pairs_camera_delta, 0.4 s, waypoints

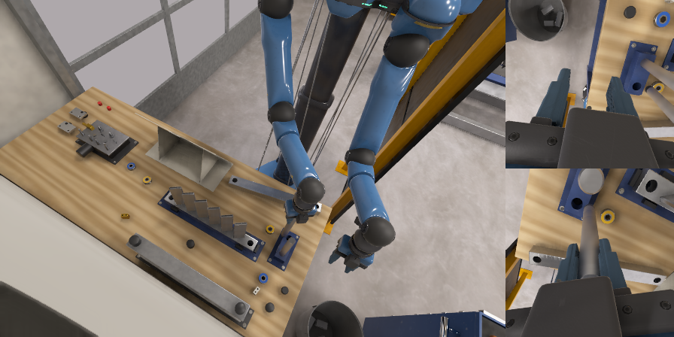R 147 183 890, -9 54 84, -99 4 -13, 24. L 284 308 796, -17 65 74, -87 -45 19, 46. Base. Camera 1884, 9 -54 -84

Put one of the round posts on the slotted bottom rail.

R: position x=-148 y=-55 z=+20 rotation rx=-0.5 ry=+0.1 rz=-0.1 grip=-14 | L: position x=+0 y=+0 z=+0 | base forward=+0 left=+0 turn_left=+0.0
